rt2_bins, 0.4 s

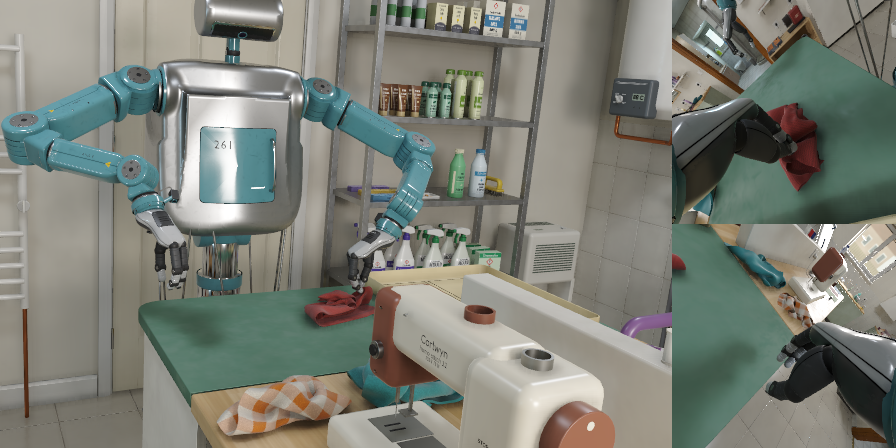R 465 -251 982, 0 0 -100, 96 29 0, 36, tips 15 22 124, 21 72 126, 4 72 126. L 409 215 918, 1 -2 -100, -20 98 -2, 0, tips 14 -45 123, 21 -44 123, 3 -52 127. Base. Camera 1821 -576 1417, -87 44 -21, 44 90 7

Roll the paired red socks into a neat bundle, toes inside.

0 128 128 128 128 128 128 161 128 128 128 128 128 128 128 128 128 125 141 114 109 125 128 255 128 128 128 128 128 128 128 128 128 128 128 128
